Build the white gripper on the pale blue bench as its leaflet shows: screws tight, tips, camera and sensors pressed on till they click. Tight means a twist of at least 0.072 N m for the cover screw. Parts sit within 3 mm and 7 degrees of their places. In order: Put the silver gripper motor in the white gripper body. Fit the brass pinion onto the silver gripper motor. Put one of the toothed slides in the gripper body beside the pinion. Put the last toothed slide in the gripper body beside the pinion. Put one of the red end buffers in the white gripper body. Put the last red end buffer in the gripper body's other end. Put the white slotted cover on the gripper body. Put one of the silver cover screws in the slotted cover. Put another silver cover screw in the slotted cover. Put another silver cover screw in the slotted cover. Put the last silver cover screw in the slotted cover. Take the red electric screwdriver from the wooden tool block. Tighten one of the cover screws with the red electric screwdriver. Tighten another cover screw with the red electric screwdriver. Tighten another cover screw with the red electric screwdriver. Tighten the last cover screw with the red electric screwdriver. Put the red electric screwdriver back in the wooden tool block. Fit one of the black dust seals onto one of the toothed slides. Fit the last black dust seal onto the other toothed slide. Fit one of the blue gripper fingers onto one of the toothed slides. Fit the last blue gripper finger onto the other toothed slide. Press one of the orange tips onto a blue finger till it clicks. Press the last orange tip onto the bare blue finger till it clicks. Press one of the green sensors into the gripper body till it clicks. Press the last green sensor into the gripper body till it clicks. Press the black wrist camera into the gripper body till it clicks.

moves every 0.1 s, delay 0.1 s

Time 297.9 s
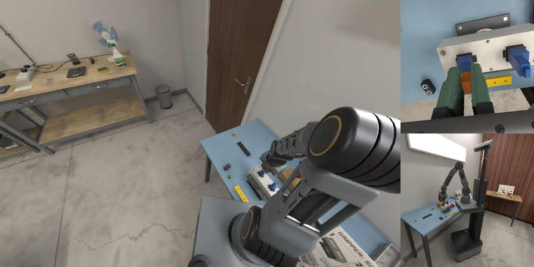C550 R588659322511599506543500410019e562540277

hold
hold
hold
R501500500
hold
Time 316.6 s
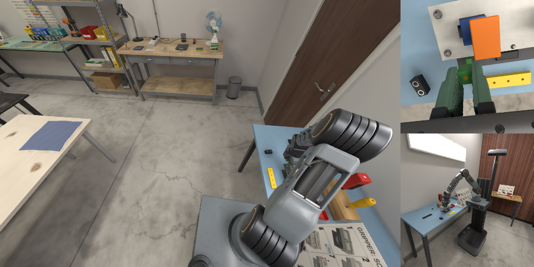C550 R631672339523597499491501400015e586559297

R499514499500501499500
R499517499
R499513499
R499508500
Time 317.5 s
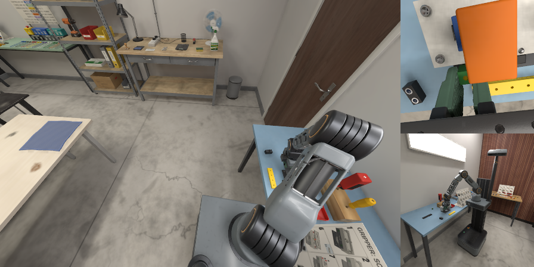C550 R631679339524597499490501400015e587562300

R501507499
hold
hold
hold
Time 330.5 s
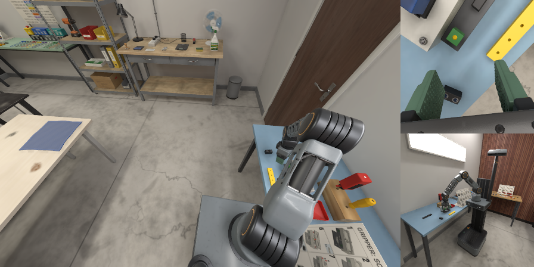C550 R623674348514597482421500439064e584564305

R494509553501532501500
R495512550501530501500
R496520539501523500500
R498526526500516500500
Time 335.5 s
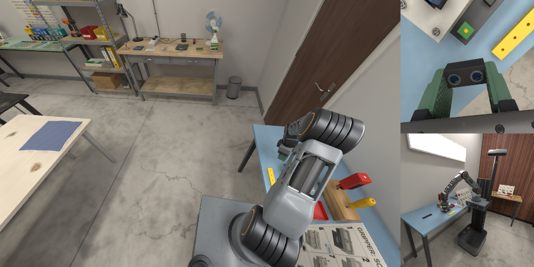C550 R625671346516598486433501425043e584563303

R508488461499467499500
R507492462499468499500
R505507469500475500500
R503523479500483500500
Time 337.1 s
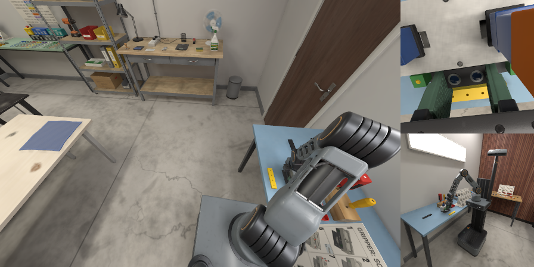C550 R629681324522597498491500400043e589559294

hold
R499502499
R499505499
R499507499
R499507499
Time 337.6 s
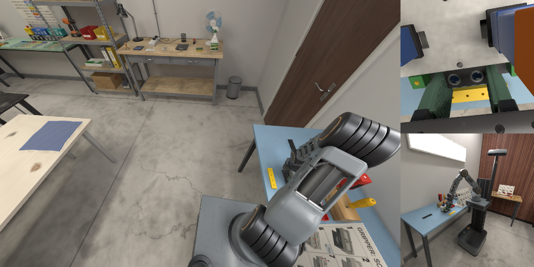C550 R629682324523597498491500400043e589559295

R499508499
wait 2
R499506499
R499505499500500500515
R499504499500500500510
hold
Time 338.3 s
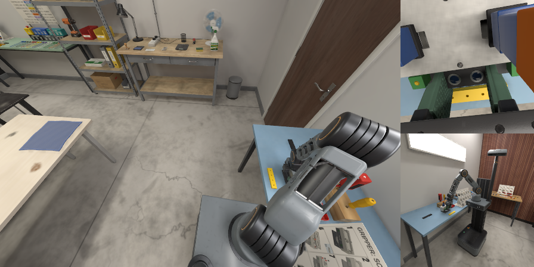C550 R629681325523597498491500400043e589559295

hold
hold
hold
hold
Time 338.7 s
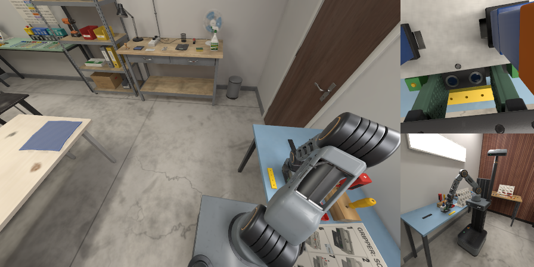C550 R629683324522597498491500400053e590560295

hold
R500488500
R500475500500500501500
R497464500501500502500
R493459500501500504500
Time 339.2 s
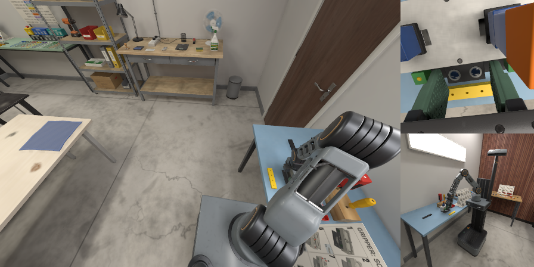C550 R629678324522597498491500400053e587557293

R488453501500500506500
R485453502500500507540
R486462503501500507540
R489474502501500506540
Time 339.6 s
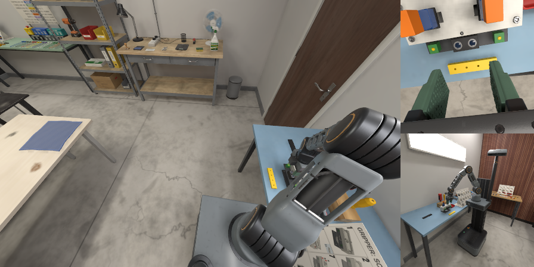C550 R625659325515599499491500400053e578547284

R495487502500500504540
R498496501500500501532
hold
hold
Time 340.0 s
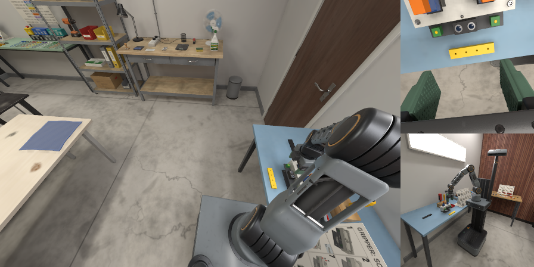C550 R622652325510600500491501400079e575544280

hold
hold
hold
hold
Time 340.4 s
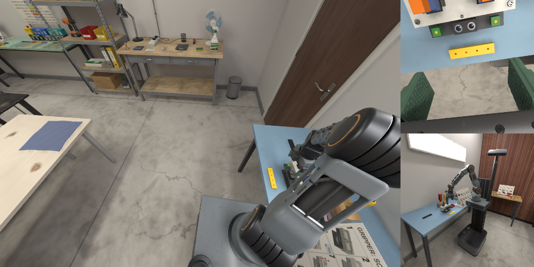C550 R622652325510599500491501400093e575544280

hold
hold
hold
hold
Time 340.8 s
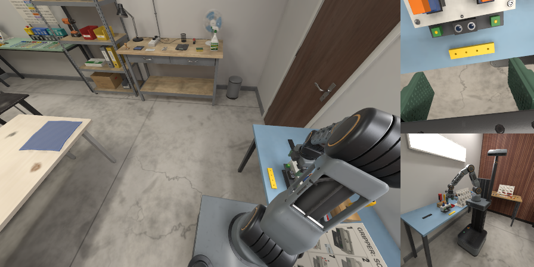C550 R622652325510599500491501400093e575544280

hold
hold
hold
hold
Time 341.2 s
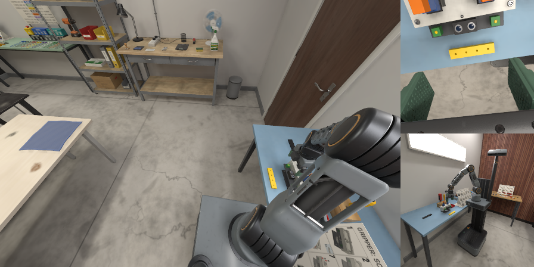C550 R622652325510599500491501400093e575544280

done
